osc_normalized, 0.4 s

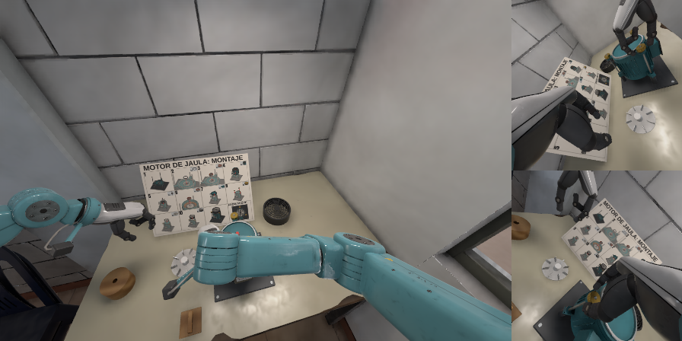R 356 105 957, 0 0 -100, 94 35 0, 17, tips 16 25 124, 15 70 125, 7 43 73. L 425 323 972, 0 0 -100, -69 73 0, 21, tips 15 -22 125, 15 -71 125, 6 -44 74. Base. Camera 135 -3 1430, 77 -3 -63, -4 -100 0

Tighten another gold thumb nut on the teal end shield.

[0.009, -0.027, -0.005, -0.004, -0.004, 0.436, 0.64, 0.000, 0.000, 0.000, 0.000, 0.000, 0.000, -0.006, -0.003, 0.006, 0.000, 0.000, 0.000, 0.000, 0.000, 0.000, 0.56, 0.000, 0.000, 0.000, 0.000, 0.000, 0.000, 0.000, 0.000, 0.000, 0.000, 0.000, 0.000]
